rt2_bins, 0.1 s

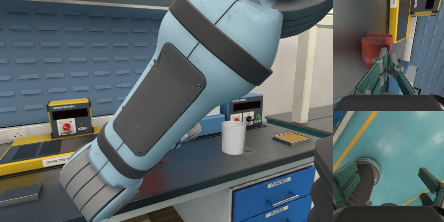R 521 -387 180, 0 0 -100, 0 -100 0, 120. L 408 529 99, 58 68 -45, 29 35 89, 3. Camera -171 233 339, 90 37 -21, 37 -93 -4

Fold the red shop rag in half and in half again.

0 128 128 128 128 128 128 0 127 126 123 128 128 128 252
